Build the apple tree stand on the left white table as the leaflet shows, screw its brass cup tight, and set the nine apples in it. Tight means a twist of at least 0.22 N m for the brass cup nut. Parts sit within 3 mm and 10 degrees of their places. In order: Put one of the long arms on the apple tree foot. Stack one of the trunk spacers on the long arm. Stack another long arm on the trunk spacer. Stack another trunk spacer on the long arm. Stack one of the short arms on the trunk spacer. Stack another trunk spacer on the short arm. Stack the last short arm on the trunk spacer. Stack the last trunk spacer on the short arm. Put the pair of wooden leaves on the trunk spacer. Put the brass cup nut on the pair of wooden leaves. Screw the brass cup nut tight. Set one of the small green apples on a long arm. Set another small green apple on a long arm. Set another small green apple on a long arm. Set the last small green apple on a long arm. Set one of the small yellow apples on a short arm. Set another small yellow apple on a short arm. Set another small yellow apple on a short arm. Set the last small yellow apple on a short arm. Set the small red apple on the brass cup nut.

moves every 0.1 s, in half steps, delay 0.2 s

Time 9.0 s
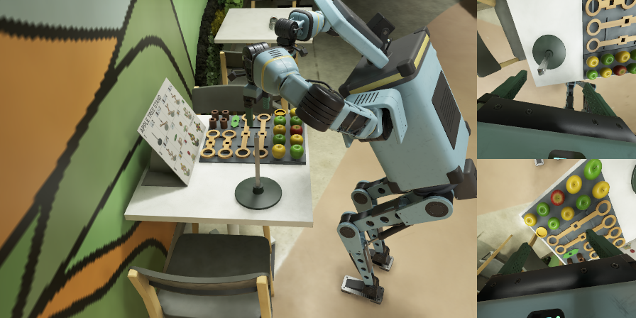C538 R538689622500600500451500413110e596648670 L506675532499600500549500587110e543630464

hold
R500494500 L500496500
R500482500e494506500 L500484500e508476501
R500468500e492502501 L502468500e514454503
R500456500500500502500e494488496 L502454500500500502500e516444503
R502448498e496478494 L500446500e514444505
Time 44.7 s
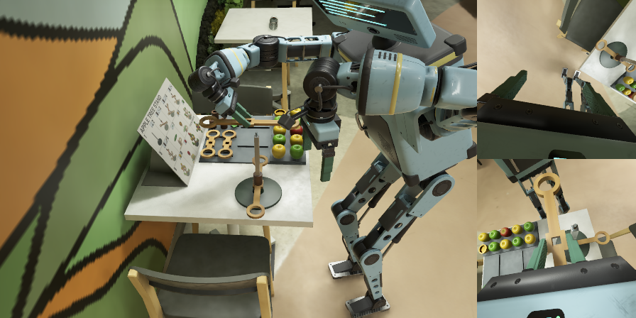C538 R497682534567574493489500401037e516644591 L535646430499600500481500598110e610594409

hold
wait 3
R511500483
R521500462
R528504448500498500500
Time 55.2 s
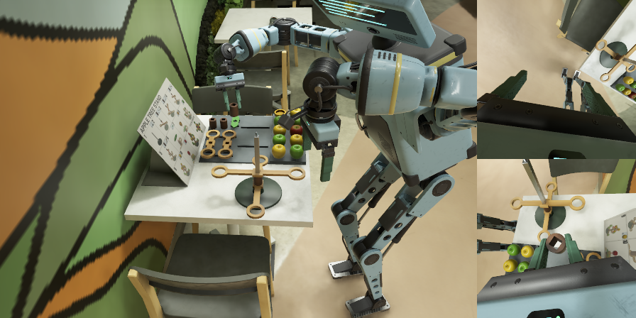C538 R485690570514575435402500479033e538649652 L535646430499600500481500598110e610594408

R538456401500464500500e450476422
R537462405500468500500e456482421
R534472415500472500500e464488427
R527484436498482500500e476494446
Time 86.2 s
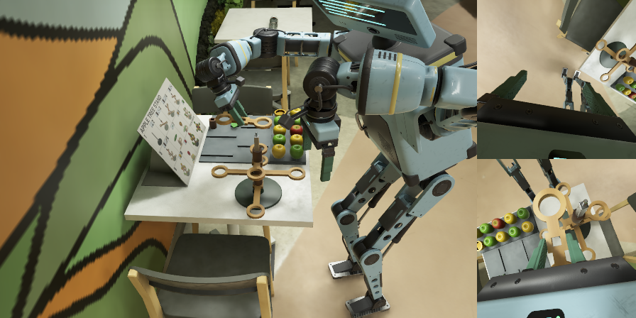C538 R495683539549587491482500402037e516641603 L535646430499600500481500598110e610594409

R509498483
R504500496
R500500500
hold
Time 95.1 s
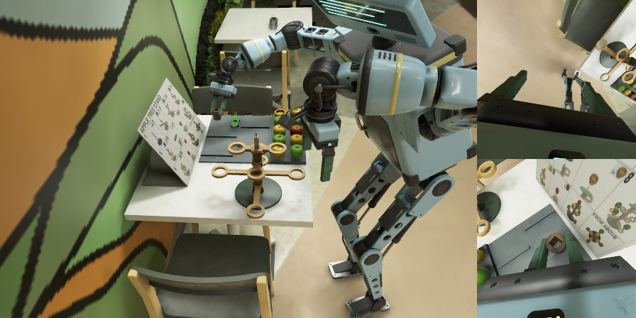C538 R463721614470574440411500545032e551658663 L535646430499600500481500598110e610594408

R542442400498458498500
R540440401498458498500
R541442403500458500500e461482469
R541442403500458500500
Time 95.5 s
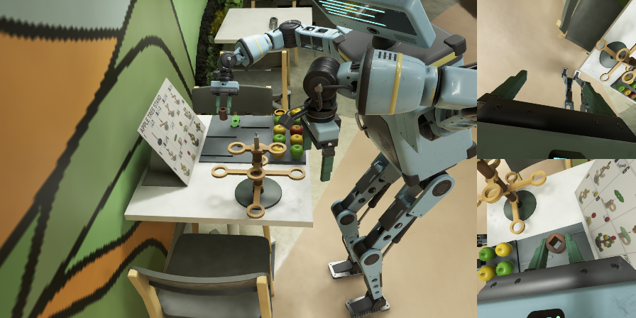C538 R473706589493574433401500510032e545655659 L535646430499600500481500598110e610594409

R543442402500458500500
R543442404500458500500
R541440407498458500500
R541444407500458498500e451478436
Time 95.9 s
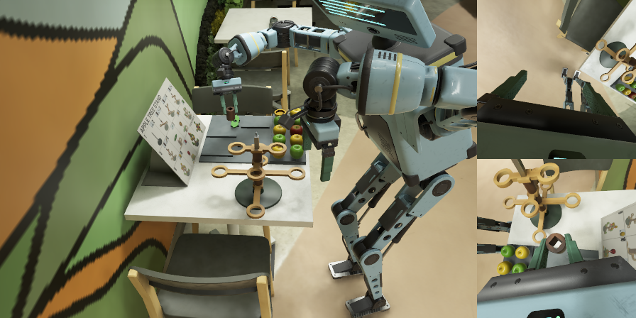C538 R482693568515575435403500478032e536651649 L535646430499600500481500598110e610594409

R543446404500460498500e450474428
R543446404500460500500
R541456411498464500500
R538466421498470500500
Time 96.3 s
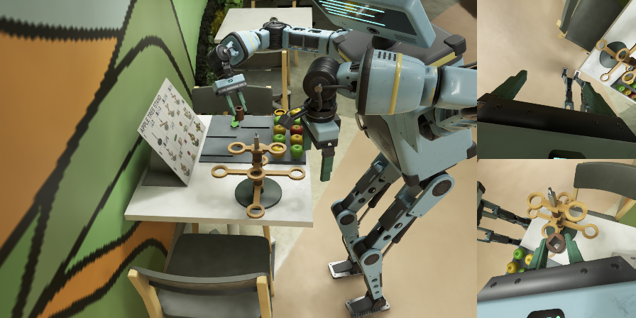C538 R492681547535574443415500448032e525646634 L535646430499600499481500598110e610594409

R529480440500480500500
R519492460500490500500
R509500481
hold
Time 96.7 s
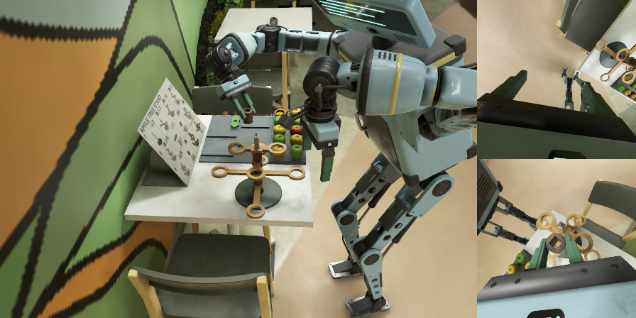C538 R498676533544574449424500435032e520644622 L535646429499600500481500598110e610594409

R500500500500500500500
hold
hold
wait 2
R509502481
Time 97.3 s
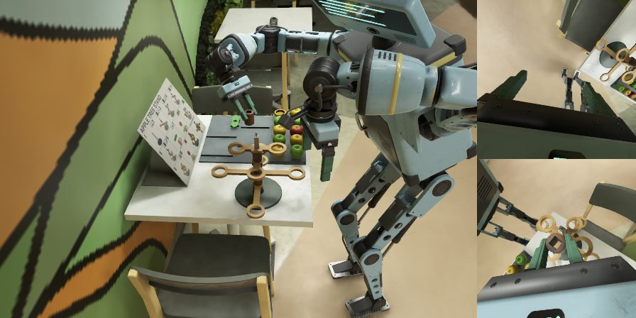C538 R499676532544574449424500435032e520645621 L535646430499600500481500598110e610594408

R519504462500498500500
R526510450e492496471
R526516448
R518524469
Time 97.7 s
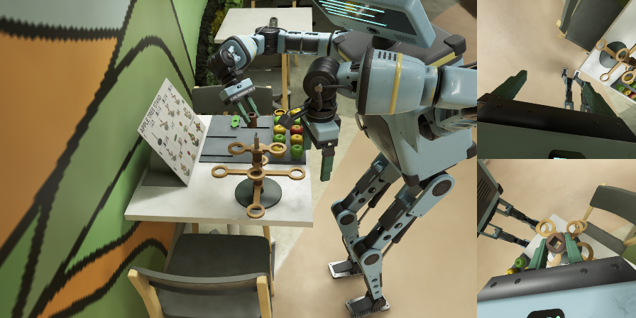C538 R501677527544574450425500434032e519645619 L535646430499600500481500598110e610594409

R505532492
R498528500
R500522502
R500512500
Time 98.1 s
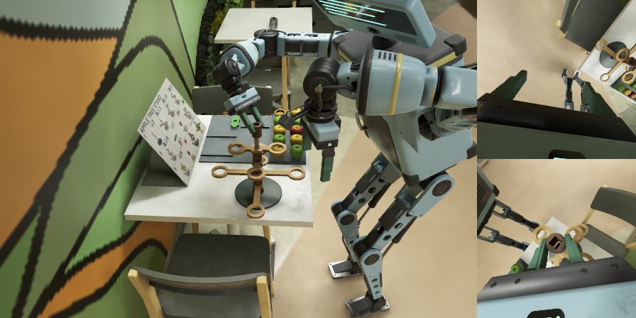C538 R504683521544574450425500434032e518647615 L535646430499600500481500598110e610594408

hold
hold
hold
R502514500
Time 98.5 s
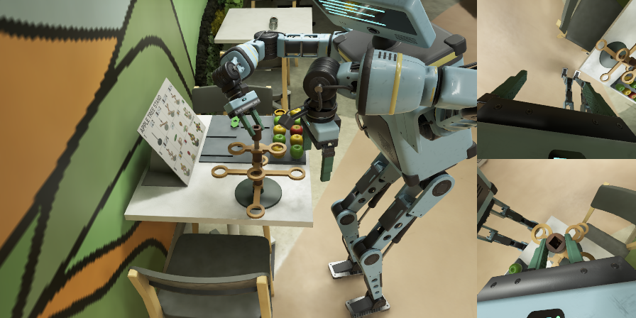C538 R504684521544574450425500434032e518648615 L535646430499600500481500598110e610594408

R502528500
R502538500
R502538500500498500500
R502530500
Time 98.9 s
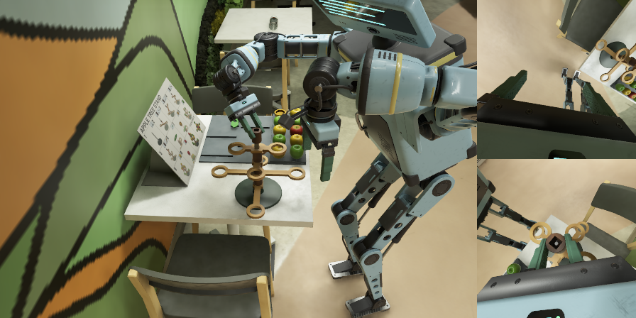C538 R504688521544574450425500434032e518649615 L535646430499600500481500598110e610594408

R500520500
R502510500
hold
hold
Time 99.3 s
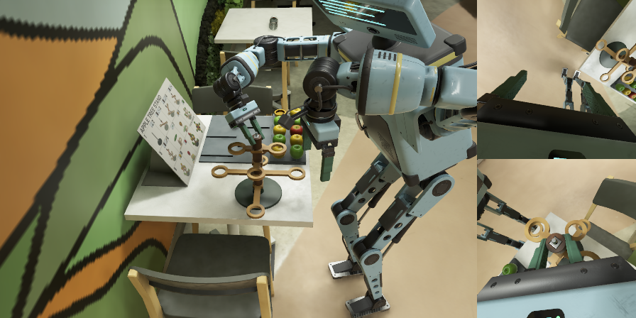C538 R504694521544574450425500433032e518653615 L535646430499600500481500598110e610594408

R500502500500500498515
hold
R500500500500500500500
hold
